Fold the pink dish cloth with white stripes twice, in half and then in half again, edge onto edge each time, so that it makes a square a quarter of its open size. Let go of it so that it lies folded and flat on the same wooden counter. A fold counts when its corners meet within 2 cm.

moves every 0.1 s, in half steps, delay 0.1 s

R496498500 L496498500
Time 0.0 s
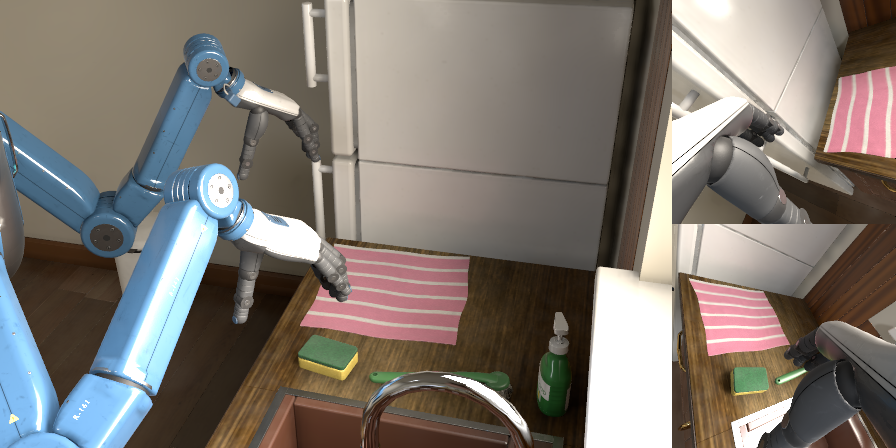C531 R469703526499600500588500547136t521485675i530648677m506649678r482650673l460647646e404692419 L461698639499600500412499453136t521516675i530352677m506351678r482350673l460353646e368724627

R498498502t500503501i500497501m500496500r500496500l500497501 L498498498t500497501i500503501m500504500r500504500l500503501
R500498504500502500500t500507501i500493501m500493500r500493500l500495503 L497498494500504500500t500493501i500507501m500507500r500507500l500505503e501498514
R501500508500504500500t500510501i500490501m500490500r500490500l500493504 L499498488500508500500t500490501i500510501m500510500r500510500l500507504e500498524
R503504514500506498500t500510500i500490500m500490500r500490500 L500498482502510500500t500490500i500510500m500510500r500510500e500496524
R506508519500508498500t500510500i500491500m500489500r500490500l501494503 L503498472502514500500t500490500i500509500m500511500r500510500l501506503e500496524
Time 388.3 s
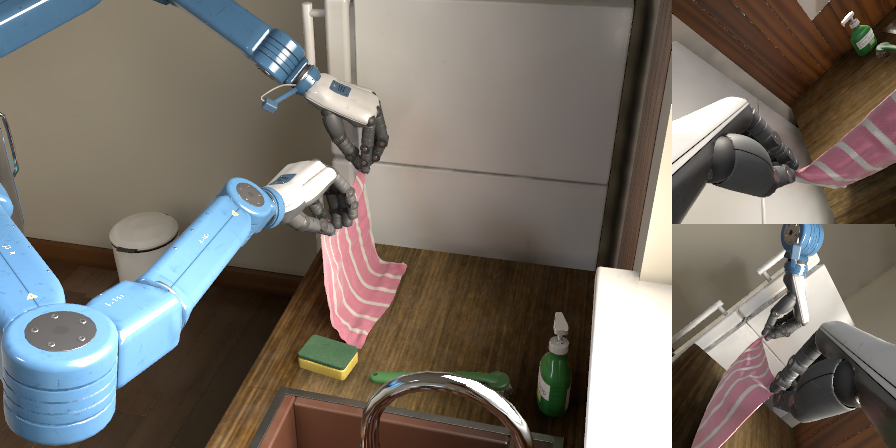C531 R490689563547581535526450583000t518559677i531574679m505570677r482570673l461573655e420641412 L510688627521597512405517526000t519440677i532427679m505427678r482430673l461427655e381602690

R557454482497506490500 L555452482497500486500
R560450482497506490500 L555450482496500484500
R560448482497506490500 L557448482496500484500e527504465
R560450480497506490500 L557450482498500484500
R560456480499506490500 L555452482496500484500
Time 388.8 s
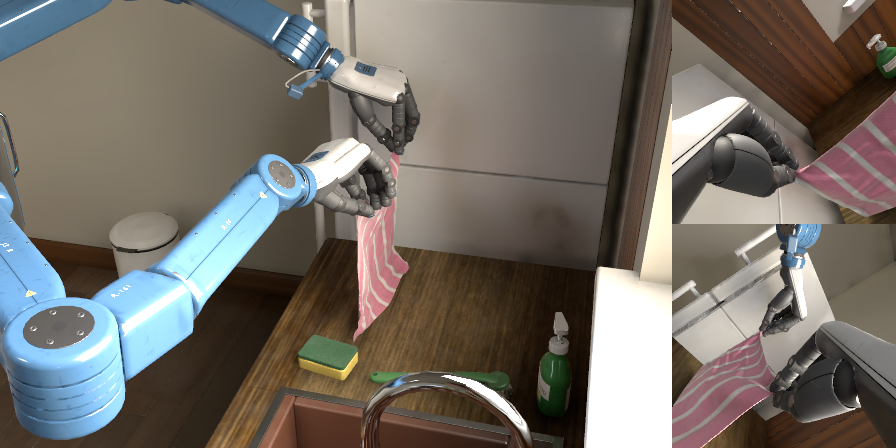C531 R507677558555578529526450583000t518559677i531574679m505570677r482570673l461573655e421640413 L526676621532594509408529525000t519440677i532427679m505427678r482430673l461427655e386602682

R560464480499506490500 L553464483497500486500
R562476482499504492500 L553478485496500484500
R564490479497504492500 L553490483496500484500
R566500479 L553502483496500484500e532542463
R564502479499504494500 L549504483496500484500e532544463
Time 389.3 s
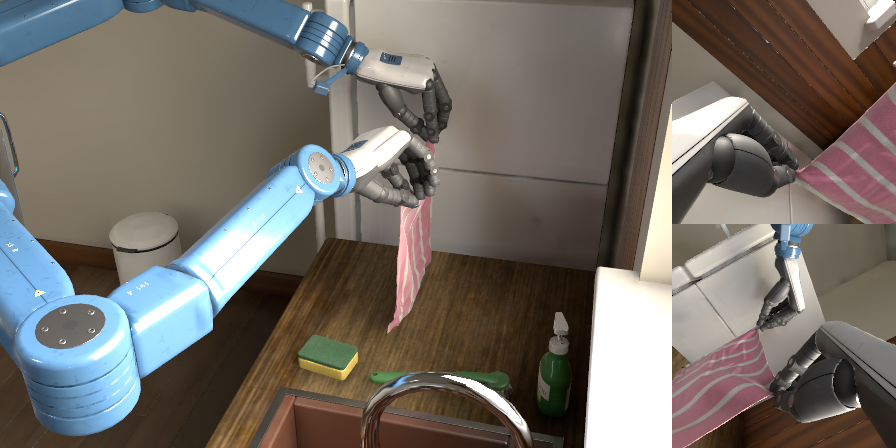C531 R524673553560575526526451583000t518559677i531574679m505570677r482570673l461573655e424641415 L541670617541591506411539525000t519440677i531427679m505427678r482430673l461427655e392606676

R545506485 L531510489497500488500e522542476
R514514495 L508514497499500492500e511534491
R479522506500500500500 L481524508500500498500e501526508
R453530513500498502500 L457532514500498502500e494514519
R442536518502498502500 L447534517503498508500e488506521
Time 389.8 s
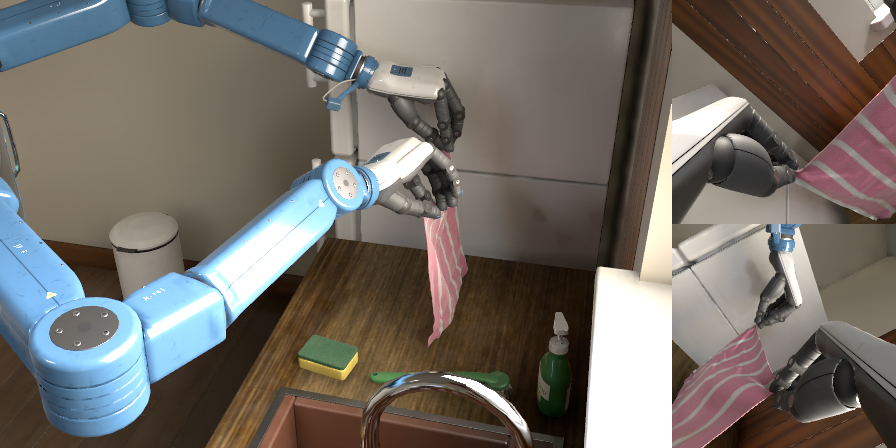C531 R528678551561575526526450583000t518559677i531574679m505570677r482570673l461573655e425642416 L543677616545589506413543524000t519440677i531427679m505427678r482430673l461427655e394613676

R440538520500498504500 L445536518503500512500e490498517
R438538520501496506500 L443538516504502516500
R436536521503496508500 L442534520506500518500
R432536521503496508500 L438532518506500518500
R432534521501494508500 L436532521504500518500
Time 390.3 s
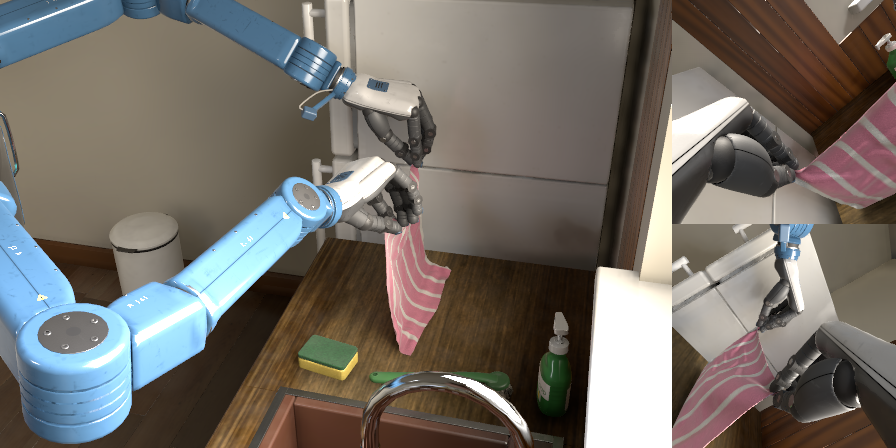C531 R512689556557577529526449582000t518559677i531574679m505570677r482570673l461573655e422643414 L528686621535593509408531525000t519440677i532427679m505427678r482430673l461427655e389610683

R432532521501494510500 L434532521504500518500e487486513
R432532521503494512500 L434530523504500516500e487486513
R430532521503492512500 L434530521504500516500e485490516
R434532521503492512500 L434532521504500516500e487492513
R440530518503492514500 L440528518504500516500
